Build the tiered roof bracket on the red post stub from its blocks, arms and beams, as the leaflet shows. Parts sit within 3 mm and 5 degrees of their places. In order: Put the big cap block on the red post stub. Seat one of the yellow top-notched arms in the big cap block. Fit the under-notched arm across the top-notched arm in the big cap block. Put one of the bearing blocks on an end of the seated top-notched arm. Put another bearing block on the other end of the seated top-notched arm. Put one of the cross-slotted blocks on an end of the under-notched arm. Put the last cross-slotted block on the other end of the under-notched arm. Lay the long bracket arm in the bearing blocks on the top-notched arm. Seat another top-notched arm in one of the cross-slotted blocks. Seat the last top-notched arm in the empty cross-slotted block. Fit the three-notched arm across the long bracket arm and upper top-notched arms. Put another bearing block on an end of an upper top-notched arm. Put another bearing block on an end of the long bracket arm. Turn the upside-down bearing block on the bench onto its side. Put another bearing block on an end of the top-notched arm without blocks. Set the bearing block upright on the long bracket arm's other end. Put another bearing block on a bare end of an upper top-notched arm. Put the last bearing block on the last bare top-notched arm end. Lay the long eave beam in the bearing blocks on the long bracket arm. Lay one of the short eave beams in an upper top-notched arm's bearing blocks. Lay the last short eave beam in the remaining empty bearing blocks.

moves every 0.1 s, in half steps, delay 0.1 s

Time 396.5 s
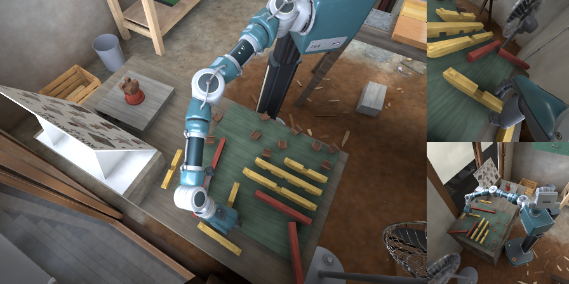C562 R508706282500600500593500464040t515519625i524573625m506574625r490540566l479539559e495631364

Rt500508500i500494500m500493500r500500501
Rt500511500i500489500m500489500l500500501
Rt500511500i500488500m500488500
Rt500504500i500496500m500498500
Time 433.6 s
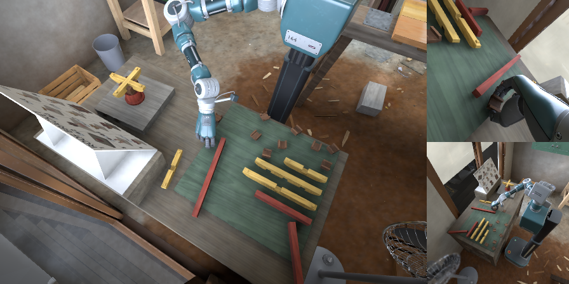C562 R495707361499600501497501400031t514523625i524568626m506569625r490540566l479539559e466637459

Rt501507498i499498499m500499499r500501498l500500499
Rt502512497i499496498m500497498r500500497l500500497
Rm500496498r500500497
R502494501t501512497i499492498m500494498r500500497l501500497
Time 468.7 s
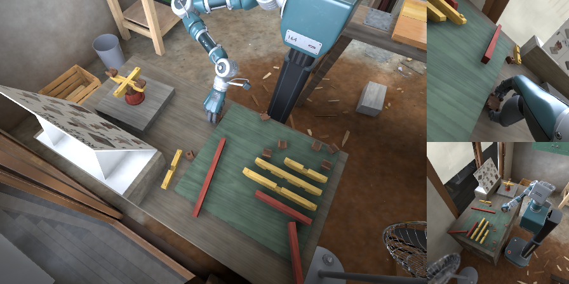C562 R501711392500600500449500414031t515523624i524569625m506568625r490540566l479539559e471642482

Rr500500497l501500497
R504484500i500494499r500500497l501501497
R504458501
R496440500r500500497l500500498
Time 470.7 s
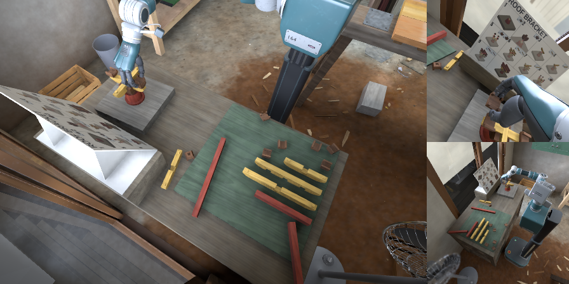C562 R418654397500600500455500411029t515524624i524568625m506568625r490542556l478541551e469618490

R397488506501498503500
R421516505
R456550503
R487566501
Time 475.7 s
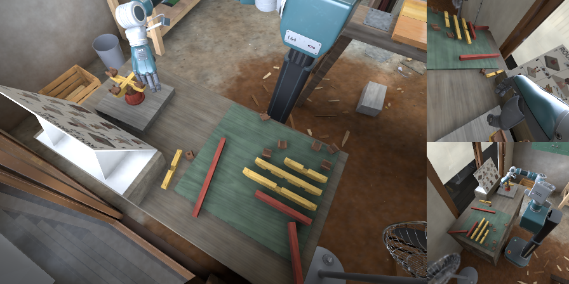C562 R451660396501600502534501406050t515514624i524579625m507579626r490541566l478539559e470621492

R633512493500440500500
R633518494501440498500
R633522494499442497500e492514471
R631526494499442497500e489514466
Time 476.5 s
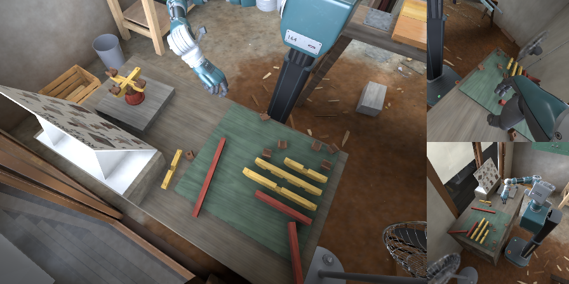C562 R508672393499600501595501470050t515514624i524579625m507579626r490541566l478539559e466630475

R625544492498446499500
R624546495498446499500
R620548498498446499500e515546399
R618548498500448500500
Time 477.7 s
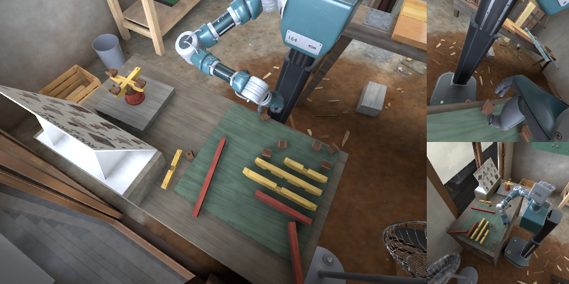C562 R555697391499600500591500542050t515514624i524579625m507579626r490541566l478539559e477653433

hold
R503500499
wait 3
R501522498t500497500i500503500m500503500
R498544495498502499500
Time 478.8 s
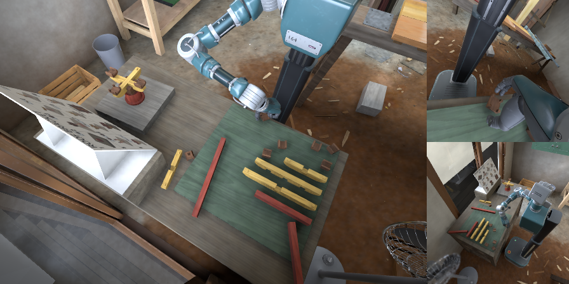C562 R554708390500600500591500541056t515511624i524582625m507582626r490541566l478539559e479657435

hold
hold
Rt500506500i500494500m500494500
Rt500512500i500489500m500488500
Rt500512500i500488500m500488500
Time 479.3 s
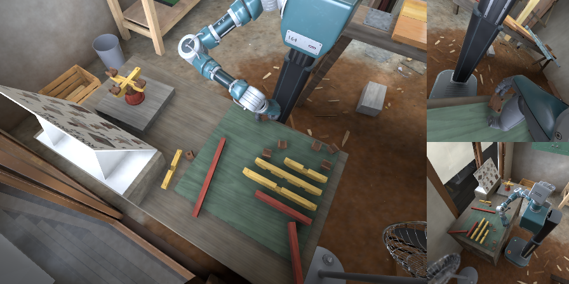C562 R554708390500600500591500541050t515514624i524579625m507579626r490541566l478539559e479657435

Rt500511500i500488500m500488500
Rt500509500i500495500m500494500
Rt500499500i499500500m500499500
Rt500504498i499499499m499498498r500500499
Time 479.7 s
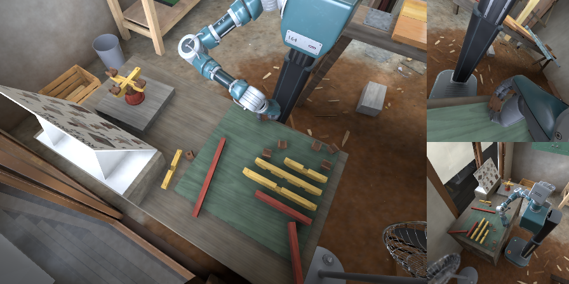C562 R554708390500600500591500541031t515523625i524569626m507568626r490541566l478539559e479657435

Rt501509497i499496498m499495497r500500497l501500497
Rt501512498i500495499
Rr500500497
R504486500t500511498i500494499m500495499r500500497l501501498
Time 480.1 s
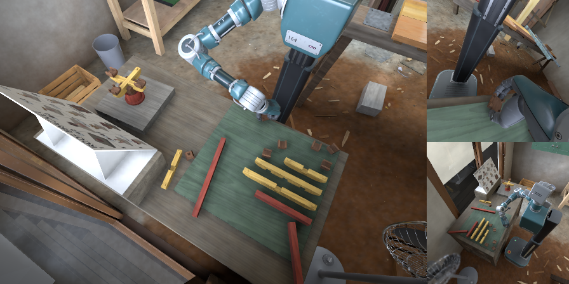C562 R554708390500600500591500541030t516523624i524569625m506568625r490541563l479539557e479657435

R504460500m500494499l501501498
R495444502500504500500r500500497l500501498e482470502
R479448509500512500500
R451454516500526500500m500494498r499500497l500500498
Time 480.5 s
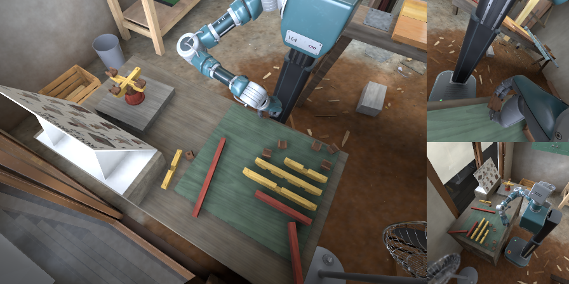C562 R553700390500600500592500539030t515523624i524568625m506568626r491541560l479540554e475652436

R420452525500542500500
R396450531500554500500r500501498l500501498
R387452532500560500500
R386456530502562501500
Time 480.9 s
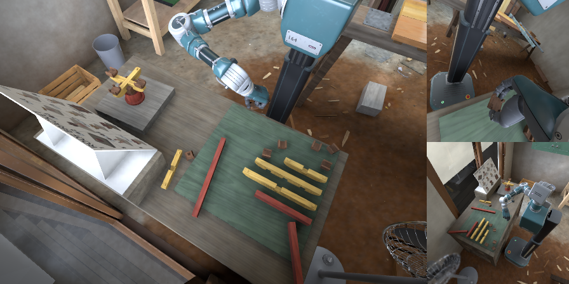C562 R534689396500600499600500507030t515523624i524568625m506568625r490541557l479541552e467641463

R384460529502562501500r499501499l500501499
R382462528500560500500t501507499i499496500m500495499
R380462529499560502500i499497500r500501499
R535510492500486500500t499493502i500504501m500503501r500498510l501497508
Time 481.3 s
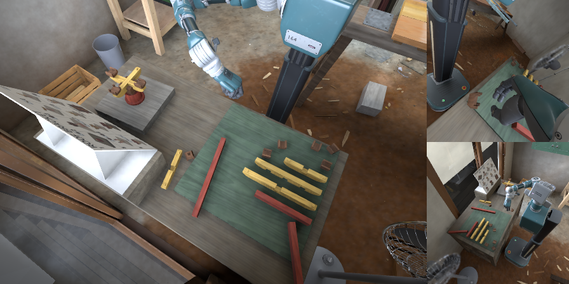C562 R509681402500600500593500462011t516535622i523562624m506561623r490542556l478542551e470627490

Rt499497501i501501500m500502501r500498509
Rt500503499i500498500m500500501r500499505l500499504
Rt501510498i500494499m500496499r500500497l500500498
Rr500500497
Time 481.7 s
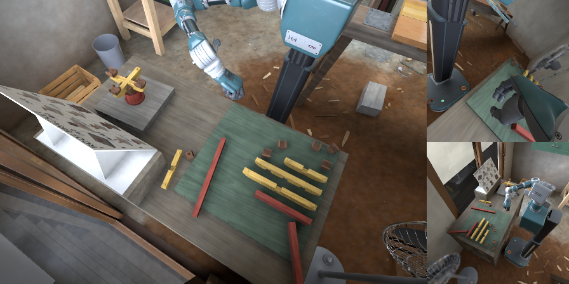C562 R516683399500600500596500473012t516534623i523561624m506561624r490540564l479539558e468633480

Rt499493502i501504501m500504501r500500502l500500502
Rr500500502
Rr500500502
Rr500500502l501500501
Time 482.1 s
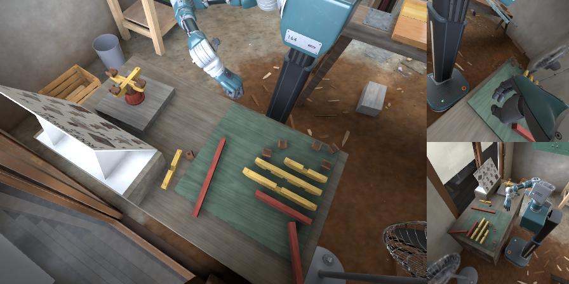C562 R516683400500600500596499473018t515530624i524564625m506564625r490540564l478539559e468633480

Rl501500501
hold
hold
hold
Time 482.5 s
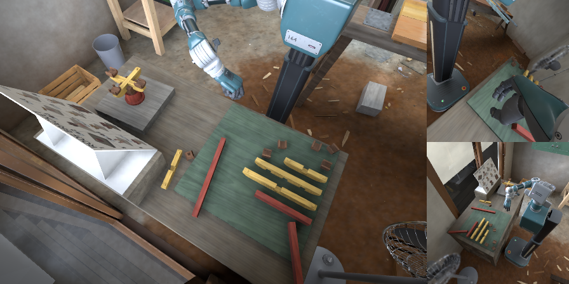C562 R516683400500600500596499473020t515529624i524564625m506564625r490540566l479539560e468633480

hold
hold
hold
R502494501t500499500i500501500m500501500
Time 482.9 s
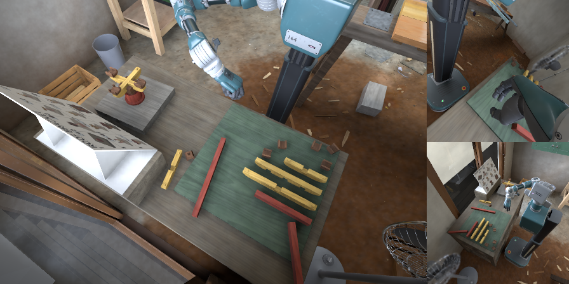C562 R516683400500600500596499473020t515529624i524564625m506564625r490540566l479539560e468633480

R502472501t500493500i500507500m500507500
R501450498t500488500i500512500m500512500
R493446497500508500500t500484500i500516500m500516500
R480456497502518501500
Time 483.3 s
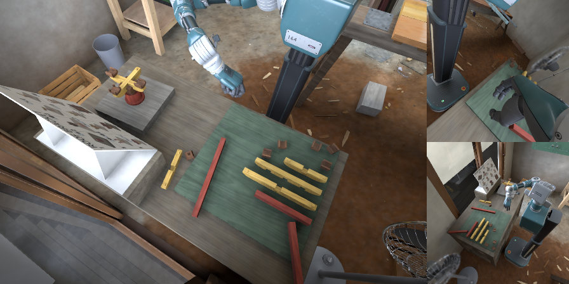C562 R516676400500600500596499473037t515521624i524573625m506573625r490540566l479539560e467631481

R458464493502534501500
R439468486499548502500
R429472484500556500500
R429476484500558500500
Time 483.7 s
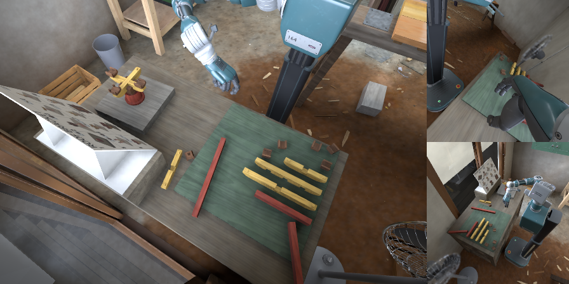C562 R505668398500600500585500447055t515512624i524582625m506582625r490540566l479539560e469625488

R428480481499558502500
R426482481499558502500
R426484481500558500500
R429486484500558500500
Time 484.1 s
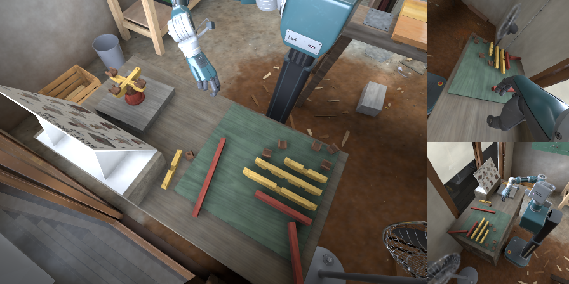C562 R488664394500600500554500416055t515512624i524582625m506582625r490540566l479539560e471622494

R429490484499558502500
R427492483499558502500
R426496481501558503500e497490501
R426500481501558503500e497496492
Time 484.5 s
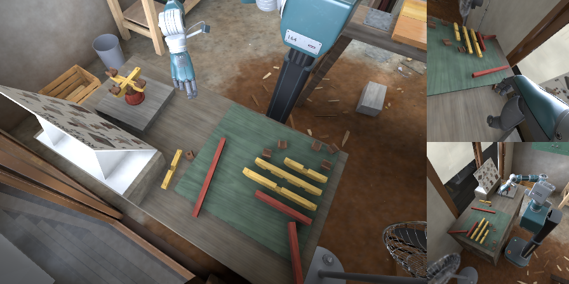C562 R472662390501600500514500401055t515512624i524582625m506582625r490540566l479539560e471620495

R427504483499558502500
R429508484499558502500
R433506485499554502500
R442504484502546501500
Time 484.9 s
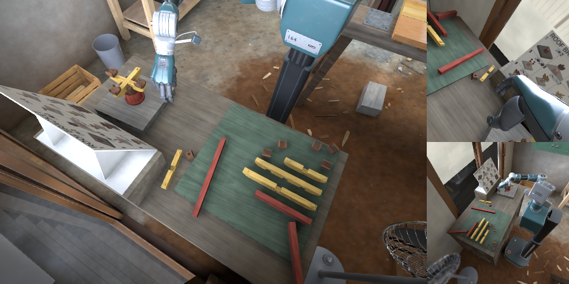C562 R456663387501600500471500404055t515512624i524582625m506582625r490540566l479539560e469622491

R461506490502532501500
R482506496501518503500
R496504500
hold
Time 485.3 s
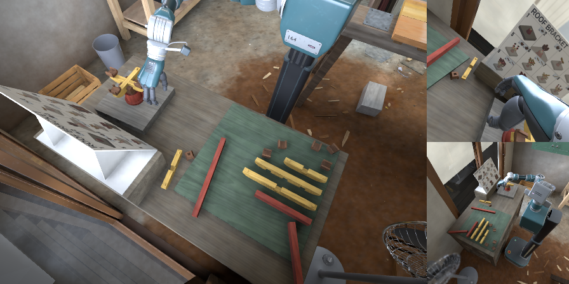C562 R448665385500600501452501412055t515512624i524582625m506582625r490540566l479539560e468623488

hold
hold
hold
B497499496
B489498485
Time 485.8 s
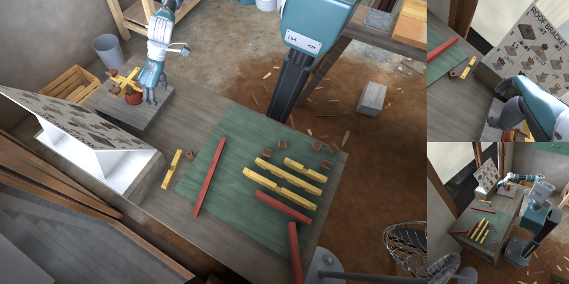C562 R447665385500600501452501412055t515512624i524582625m506582625r490540566l479539560e469623489

B477495469
B465493454
B456492441
B450492433
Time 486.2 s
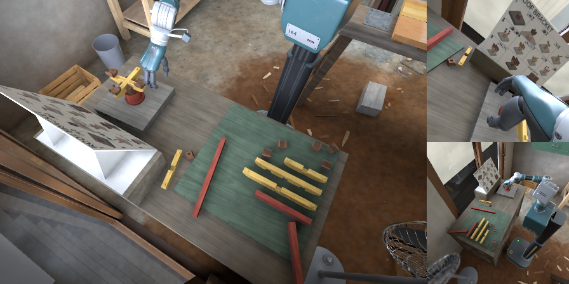C562 R447665416500600501441501419055t515512624i524582625m506582625r490540566l479539560e481623517

B448492430
B448492431
B452492436
B459493444
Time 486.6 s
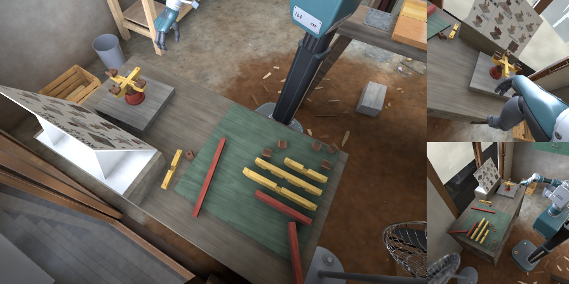C562 R455665466500600501426501433055t515512624i524582625m506582625r490540566l479539560e508623556

B468494457
R500502494500500500500 B479496472
R507498492 B490497491
hold
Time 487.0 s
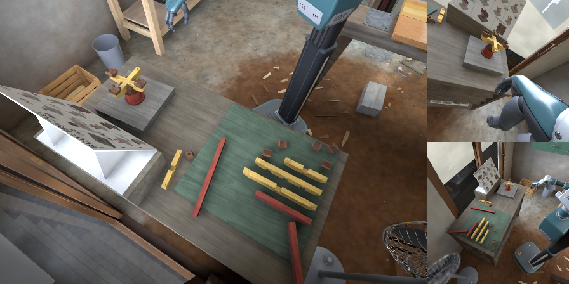C562 R459666488501600500420501440055t515512624i524582625m506582625r490540566l479539560e523623572

hold
hold
hold
hold
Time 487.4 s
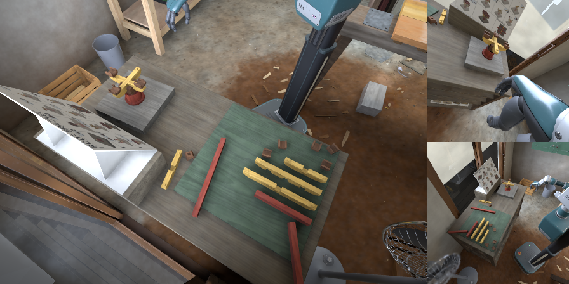C562 R461665487500600501420500440055t515512624i524582625m506582625r490540566l479539560e523622573

hold
hold
hold
R504500500
R504506500e497512497
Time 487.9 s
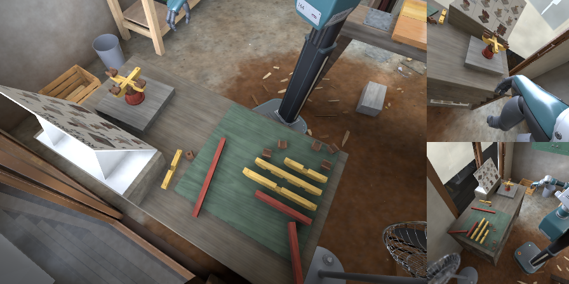C562 R461665487500600500420500440055t515512624i524582625m506582625r490540566l479539560e523622573

R504514500e496520494
R505524498e494528493
R505530498e494536493
R504536500e495544496
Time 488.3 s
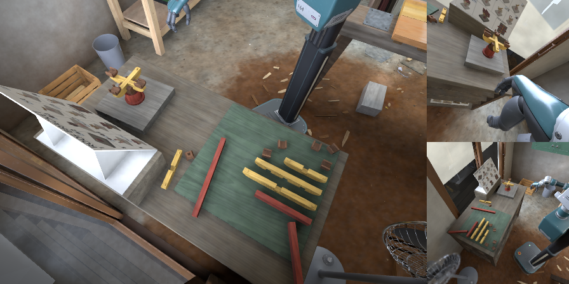C562 R461669487500600501420501440055t515512624i524582625m506582625r490540566l479539560e524627573

R504542500e496550494
R503550497e496550494
R503546497e494542493
R505542498e494542493
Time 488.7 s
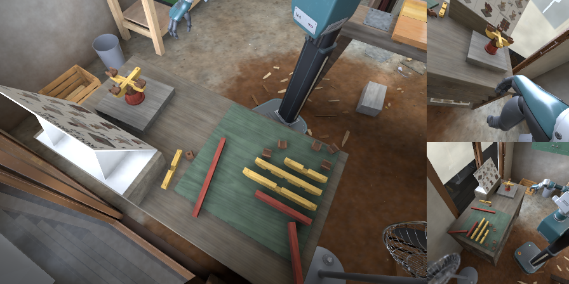C562 R461678487500600500420501440055t515512624i524582625m506582625r490540566l479539560e524636573

R504542500e495548496
R504544500e496550494
R503540499e496546494
R503534497e494538493
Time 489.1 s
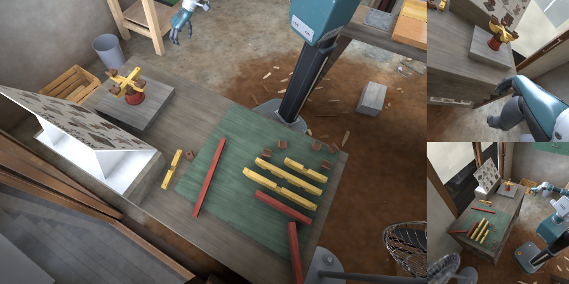C562 R461687487500600500420500440055t515512624i524582625m506582625r490540566l479539560e524644573

R505534498e494540493
R504538500e495546496
R504544500e496550494
R503538499e495544496
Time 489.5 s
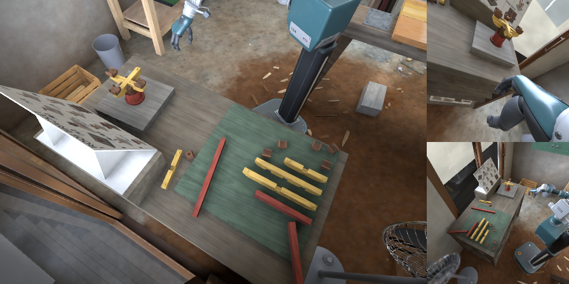C562 R461695487500600500420501440055t515512624i524582625m506582625r490540566l479539560e524653573

R505540498e494544493
R505542498e496550494
R505540498e496546494
R503534499e494538493
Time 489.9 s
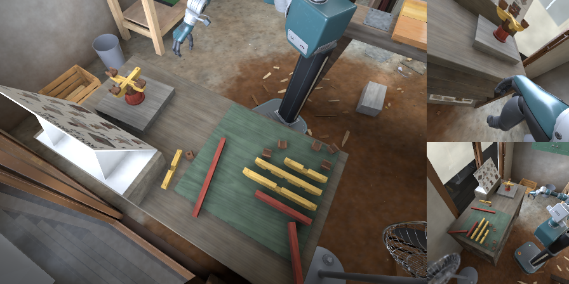C562 R461704487500600500420501440055t515512624i524582625m506582625r490540566l479539560e524661573

R503538499e495542496
R503544499e496550494
R505536498e496544494
R505530498e494536493
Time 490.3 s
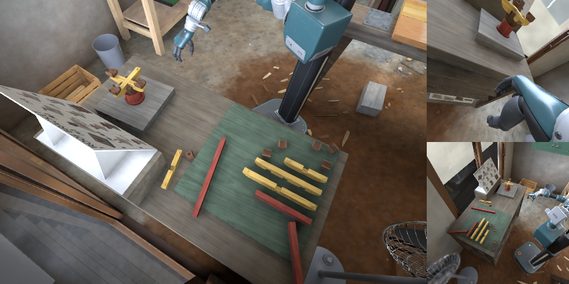C562 R461713487500600500420501440055t515512624i524582625m506582625r490540566l479539560e524670573

R505534498e495542496
R503546499e495550496
R503548499e496552494
R503540499e496546494
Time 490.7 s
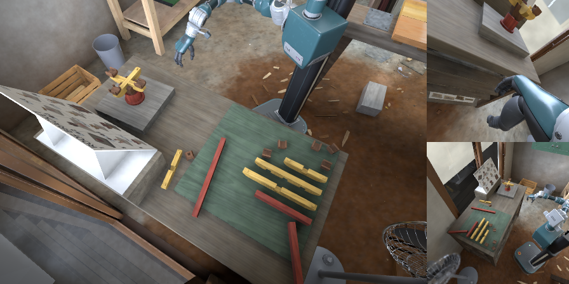C562 R461721487500600501420501440055t515512624i524582625m506582625r490540566l479539560e524678573

R505534498e495540496
R505538498e495544496
R503546499e495550496
R503548499e496552494
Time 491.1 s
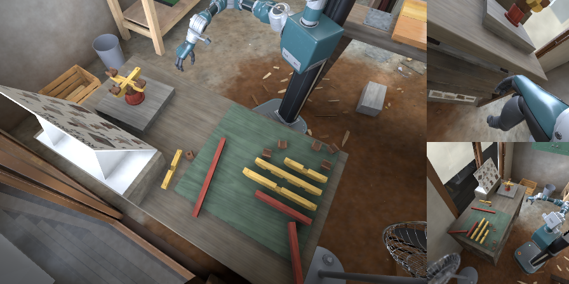C562 R461729487500600501420500440055t515512624i524582625m506582625r490540566l479539560e524687573

R503540499e497546497
R504538500e497546497
R504540500e497548497
R505538498e497550497
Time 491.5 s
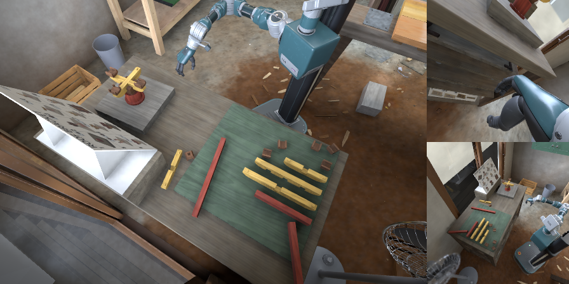C562 R461738487500600500420500440055t515512624i524582625m506582625r490540566l479539560e524696573

R503530497e494542493
R503522497e494532493
R503512499e497520497
R503506499
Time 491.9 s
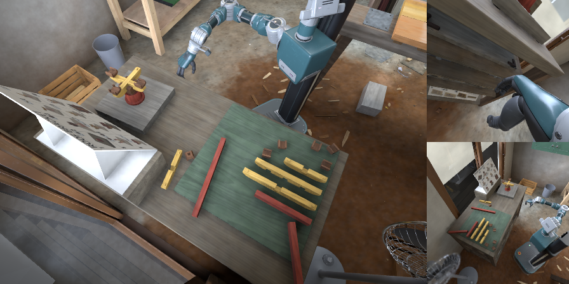C562 R461744487500600501420501440055t515512624i524582625m506582625r490540566l479539560e523702573

hold
hold
hold
R504504500
R504508500e497512497
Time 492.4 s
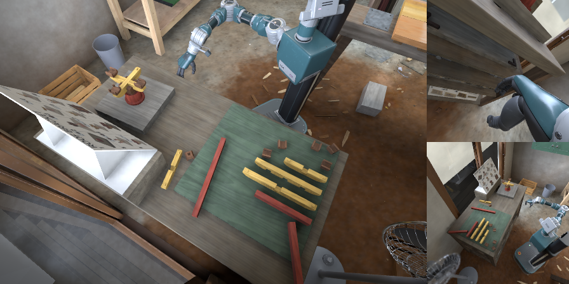C562 R461745487500600500420500440055t515512624i524582625m506582625r490540566l479539560e523702573

R503516499e497522497
R503524499e496530494
R503530499e497534497
R503536499e497540497
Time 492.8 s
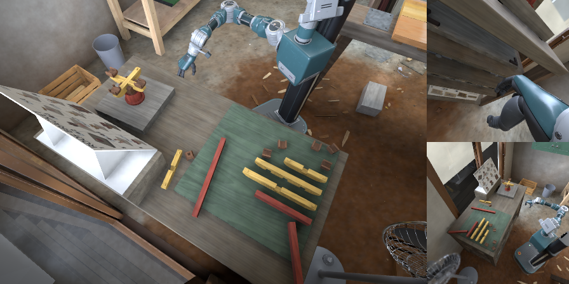C562 R461749487500600501420501440055t515512624i524582625m506582625r490540566l479539560e523707573

R503544499e497546497
R503552497e497548497
R503548499e497548497
R504546500e497550497
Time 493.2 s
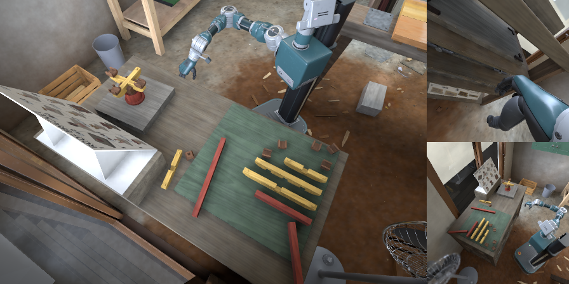C562 R461759487500600500420501440055t515512624i524582625m506582625r490540566l479539560e523716573

R504544500e497550497
R503544499e497550497
R503546499e497550497
R503546499e497552497
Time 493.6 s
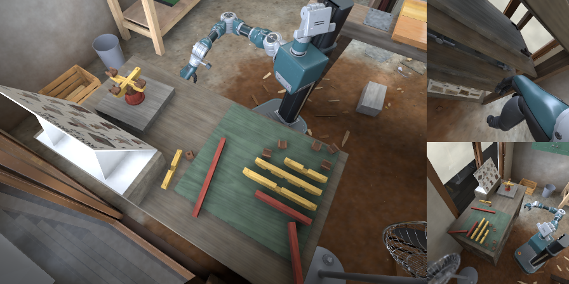C562 R461768487500600500420500440055t515512624i524582625m506582625r490540566l479539560e524726573

R503546499e497552497
R503546497e497550497
R503542497e497548497
R503542499e497548497
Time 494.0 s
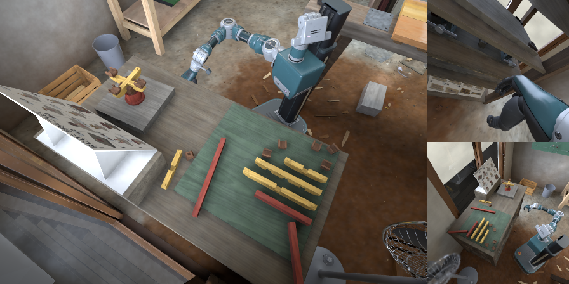C562 R461779487500600500420500440055t515512624i524582625m506582625r490540566l479539560e523735573

R503546499e497548497
R503544499e497548497
R503544499e497550497
R503544499e497550497
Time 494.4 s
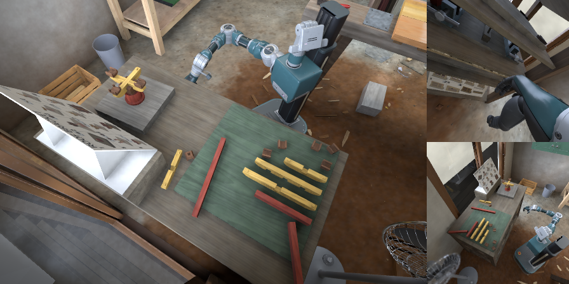C562 R461787487500600500420500440055t515512624i524582625m506582625r490540566l479539560e523745573

R503546499e497550497
R502546501e497550497
R502546501e499552497
R503540499e497546497
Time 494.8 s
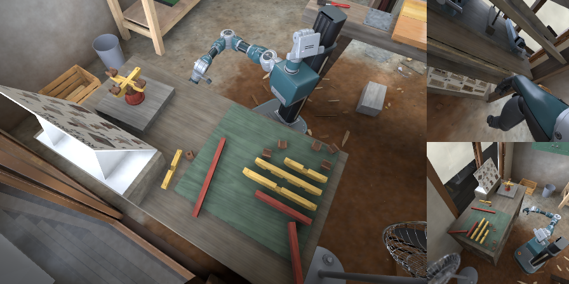C562 R461797487500600501420501440055t515512624i524582625m506582625r490540566l479539560e523755573

R503542499e497546497
R503542499e497548497
R503546499e497550497
R503546499e497550497
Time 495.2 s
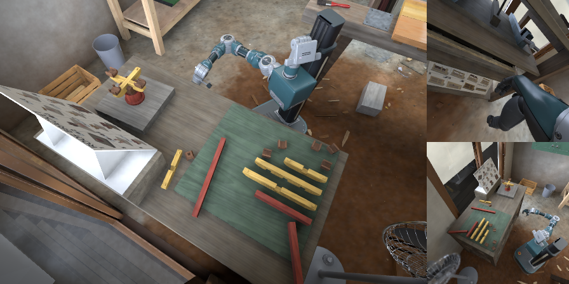C562 R461806487500600501420501440055t515512624i524582625m506582625r490540566l479539560e523764573

R503548499e497550497
R503546499e499550497
R503538499e499544497
R503532499e497536497
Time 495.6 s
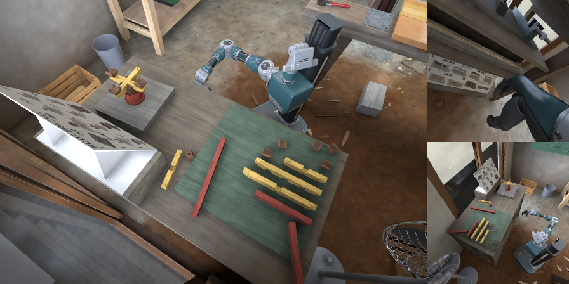C562 R461816487500600500420501440055t515512624i524582625m506582625r490540566l479539560e523774573

R500532500e497538497
R500530500e497542497
R503526499e497540497
R503518499e497528497
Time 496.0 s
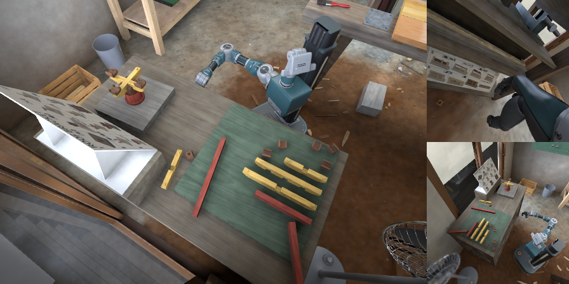C562 R461823487500600501420501440055t515512624i524582625m506582625r490540566l479539560e523781573

R503510499e497514497
Re500506500
hold
hold
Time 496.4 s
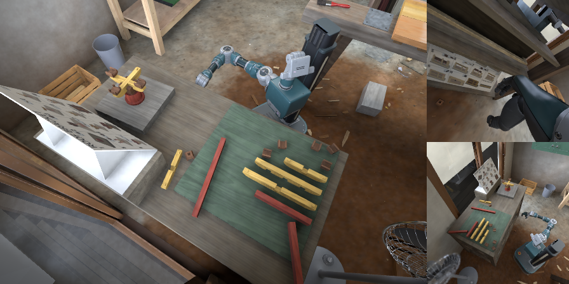C562 R461824487500600500420500440055t515512624i524582625m506582625r490540566l479539560e523782573

hold
hold
R507528494495500496500
R513556488488500491500
